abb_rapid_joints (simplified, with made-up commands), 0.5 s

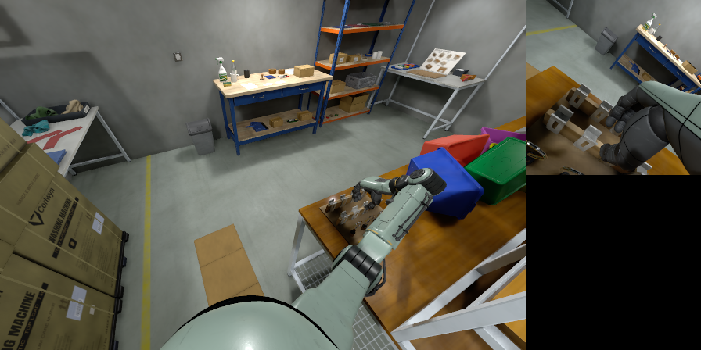R joints 61 49 69 36 -102 -63, 516 -547 103, 0 -1 -100, 97 24 0, 30, tips 19 31 148, 31 80 150, 8 81 150, -13 48 79. Torso joints 634. Base. Head -10 43. Camera 112 -48 733, 72 -12 -69, -18 -98 -2
MoveAbsJ [60.5,48.7,68.5,35.6,-101.5,-62.9], v10, fine, tool0;
g_MoveTo 30.1;
Set_thumb [19.3,31.5,148.5];
Set_index [30.7,80.4,149.6];
Set_middle [8.3,80.9,149.7];
Set_ring [-13.4,48.1,79.2];
Set_torso [633.6];
Set_base [0.0,0.0,0.0];
Set_head [-10.2,43.1];

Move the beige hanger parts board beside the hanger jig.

MoveAbsJ [60.7,48.6,67.8,35.6,-101.0,-63.4], v20, fine, tool0;
g_MoveTo 29.8;
Set_thumb [19.4,31.7,149.1];
Set_index [30.6,80.8,149.8];
Set_middle [8.3,81.2,150.1];
Set_ring [-13.5,48.7,78.9];
Set_base [0.1,0.0,0.0];
Set_head [-10.3,43.1];
